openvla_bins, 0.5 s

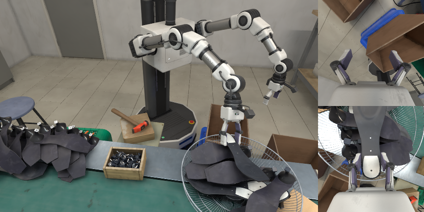R 275 135 775, -1 99 12, -95 3 -32, 50. L 642 -30 1164, 2 80 60, -81 36 -45, 96. Camera 716, -2 -80 -60

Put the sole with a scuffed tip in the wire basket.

128 132 131 128 128 128 108 128 128 128 128 128 128 255
